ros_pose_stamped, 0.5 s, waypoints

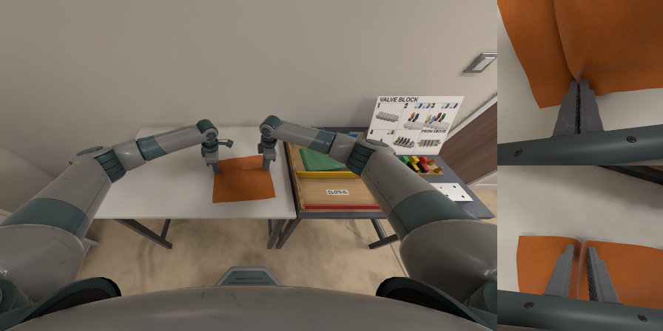R 648 -87 9, 0 0 -100, -99 -10 0, 20. L 628 160 7, 0 0 -100, -100 -10 0, 3. Base. Head 0 52. Camera 131 0 688, 61 0 -79, 0 -100 0
right_pose: {position: {x: 0.6479, y: -0.0872, z: 0.0095}, orientation: {x: 0.742, y: -0.670, z: -0.001, w: 0.002}}
right_gripper: {position: 0.0203}
left_pose: {position: {x: 0.6279, y: 0.1596, z: 0.0071}, orientation: {x: 0.741, y: -0.671, z: 0.003, w: 0.001}}
left_gripper: {position: 0.0027}
base: {forward: 0.0000, left: 0.0000, turn_left: 0.000}
head: {pan: -0.001, tilt: 0.907}

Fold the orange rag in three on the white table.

right_pose: {position: {x: 0.6555, y: -0.0862, z: 0.0098}, orientation: {x: 0.742, y: -0.671, z: -0.001, w: 0.001}}
right_gripper: {position: 0.0422}
left_pose: {position: {x: 0.6273, y: 0.1609, z: 0.0037}, orientation: {x: 0.742, y: -0.670, z: 0.002, w: -0.002}}
left_gripper: {position: 0.0000}
base: {forward: 0.0001, left: -0.0001, turn_left: 0.000}
head: {pan: 0.000, tilt: 0.907}
